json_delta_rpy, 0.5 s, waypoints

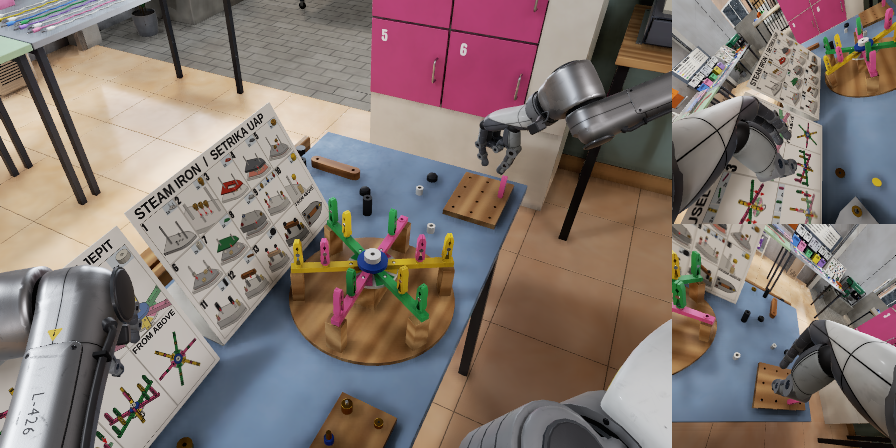R 641 -223 186, 1 0 -100, 97 23 1, 10, tips 16 32 134, 16 70 135, 7 47 79, -11 44 71. L 483 532 244, 0 0 -100, -92 40 0, 32, tips 15 -27 134, 25 -75 135, 7 -75 135, -11 -44 71. Base. Camera -8 464 804, 68 -34 -66, -46 -89 -2

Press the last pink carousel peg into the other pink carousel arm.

{"right": {"position": {"x": 54.2, "y": -97.6, "z": -16.9}, "rotation": {"roll": 0.1, "pitch": 0.8, "yaw": 19.3}, "thumb": {"thumb_x": -0.6, "thumb_y": 0.0, "thumb_z": -0.7}, "index": {"index_x": -0.1, "index_y": 0.4, "index_z": 0.1}, "middle": {"middle_x": -0.1, "middle_y": -0.1, "middle_z": -0.4}, "ring": {"ring_x": 0.0, "ring_y": 0.0, "ring_z": -0.8}}, "left": {"position": {"x": 0.1, "y": -0.1, "z": 0.1}, "rotation": {"roll": 0.0, "pitch": -0.1, "yaw": 0.0}, "thumb": {"thumb_x": -0.2, "thumb_y": 0.8, "thumb_z": 0.0}, "index": {"index_x": 0.0, "index_y": 0.8, "index_z": 0.0}, "middle": {"middle_x": 0.0, "middle_y": -0.4, "middle_z": 0.0}, "ring": {"ring_x": 0.0, "ring_y": 0.0, "ring_z": 0.1}}, "base": {"forward": -0.1, "left": 0.2, "turn_left": 0.0}}
